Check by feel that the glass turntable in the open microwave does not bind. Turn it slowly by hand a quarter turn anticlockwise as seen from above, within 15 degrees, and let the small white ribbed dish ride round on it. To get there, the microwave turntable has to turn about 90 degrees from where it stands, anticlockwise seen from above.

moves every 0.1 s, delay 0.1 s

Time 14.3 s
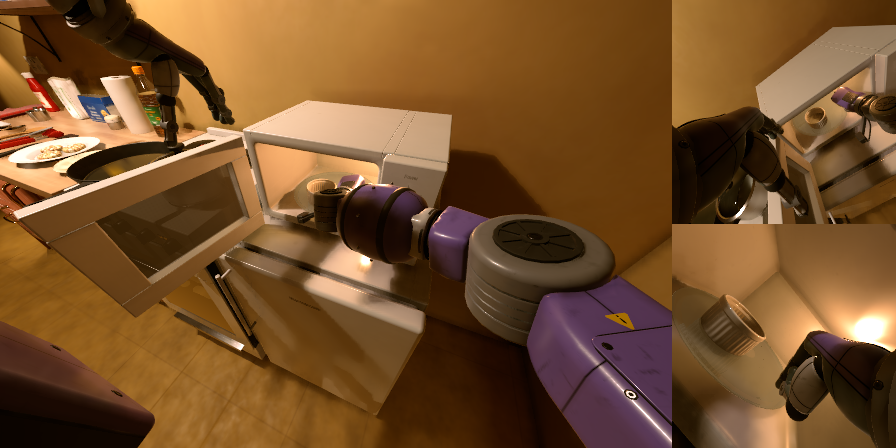C541 R514591378535582545509449585000t521543580i518545623m506544575r490540567e544545281 L444531348500600500461500408096t515512623i521394624m504394625r487393622e386512276

R468482466497501510500i499503501
R466487463496501512500
R463489460496501513500
R463491460496501512500e498502500
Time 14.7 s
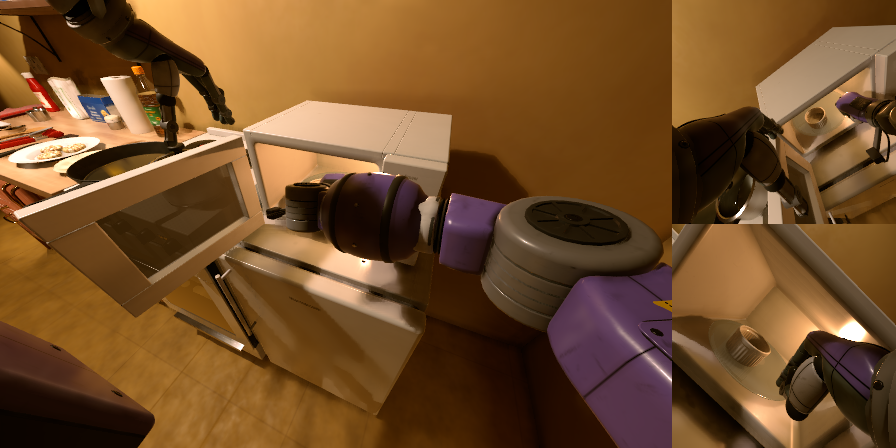C541 R500584363522588541518455587000t521544580i517548625m506544575r490540567e548540282 L444531348500600500461500408096t515512623i521394624m504394625r487393622e386512276

R464493463497501510500
R468495467498501507500
R475497474498500504500
R483498482
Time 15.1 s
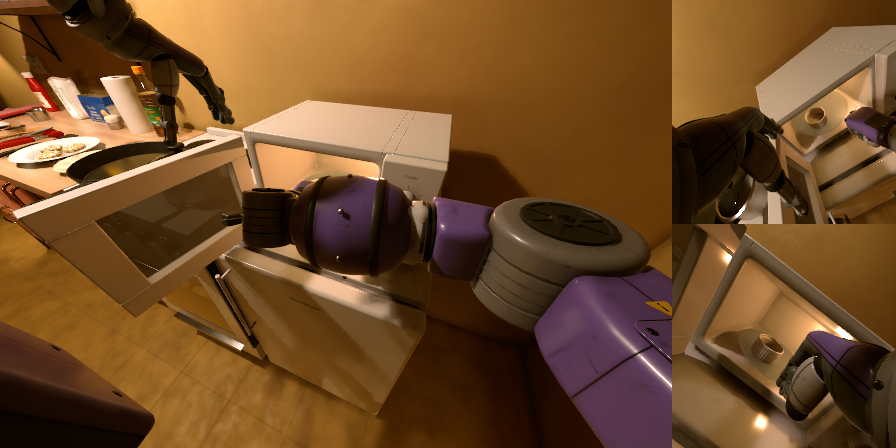C541 R485581348511592538524460588000t521544580i517548625m506544575r490540567e546540282 L444531348500600500461500408096t515512623i521394624m504394625r487393622e386512276

R492500492
R497500497500500500500
hold
hold
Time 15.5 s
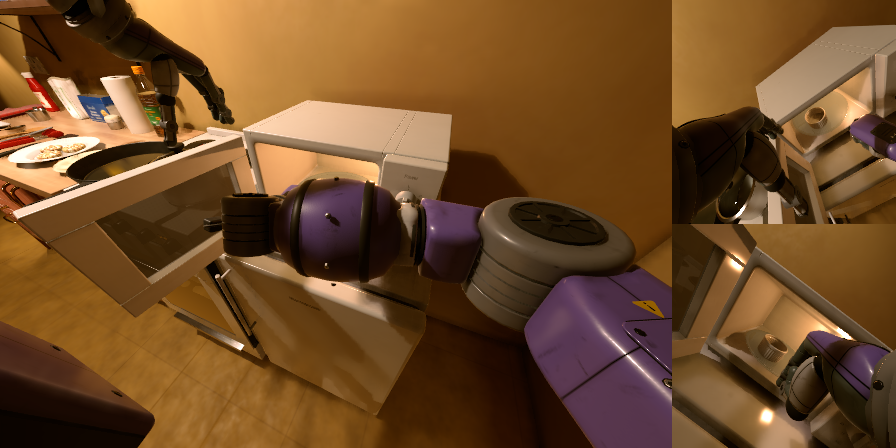C541 R482581345510592538524461589000t521544580i517548625m506544575r490540567e543540282 L444531348500600500461500408096t515512623i521394624m504394625r487393622e386512276

hold
hold
hold
hold
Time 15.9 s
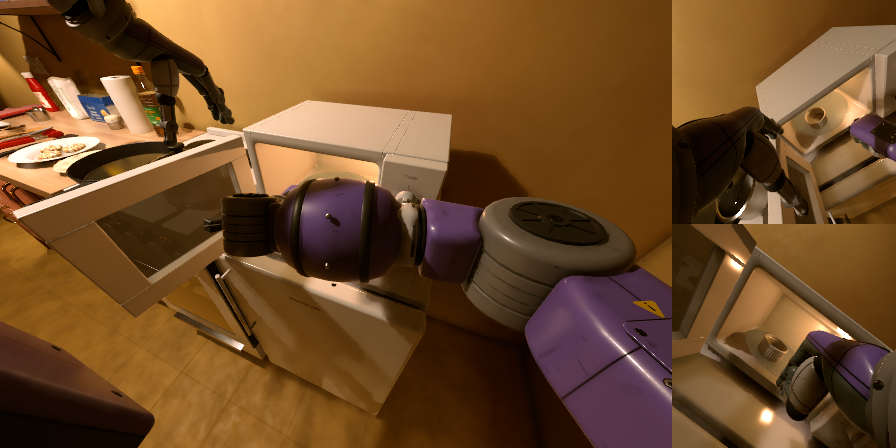C541 R482581345510592538524461589000t521544580i517548625m506544575r490540567e543540282 L444531348500600500461500408096t515512623i521394624m504394625r487393622e386512276

hold
hold
hold
hold
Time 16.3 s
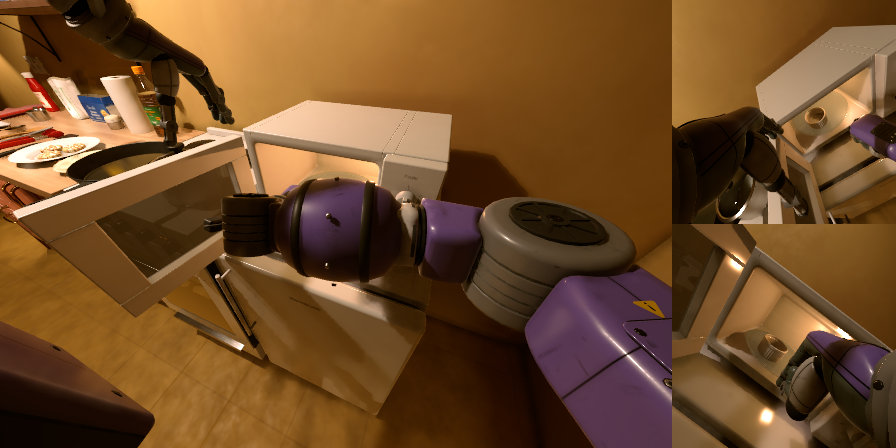C541 R482581345510592538524461589000t521544580i517548625m506544575r490540567e543540282 L444531348500600500461500408096t515512623i521394624m504394625r487393622e386512276

done
